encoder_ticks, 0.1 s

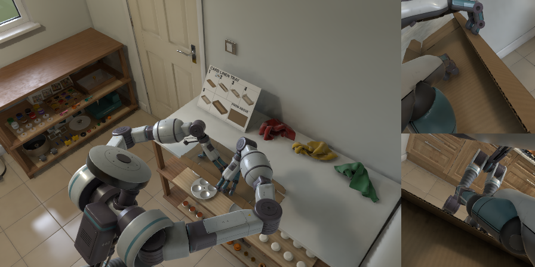R joints 118 33 -91 87 123 -106 -116, 652 -111 818, -11 1 -99, -99 9 11, 0, tips 83 118 99, 33 99 130, 7 106 138. L joints 95 43 -62 101 94 -71 -40, 702 74 797, 1 -1 -100, 0 100 -1, 119, tips 21 44 130, 30 -159 130, 5 -160 131. Torso joints 308. Base. Camera -144 -809 2293, 47 53 -71, 71 -70 -6
3395,2419,1009,3041,3445,837,727,0,83,118,99,33,99,130,7,106,138,3133,2535,1344,3203,3113,1244,1588,119,21,44,130,30,-159,130,5,-160,131,308,0,0,2048

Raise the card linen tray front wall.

3397,2421,1013,3046,3448,837,734,0,84,117,99,33,92,128,6,101,137,3128,2529,1329,3190,3107,1231,1574,119,25,41,133,30,-159,130,13,-149,138,307,0,0,2048
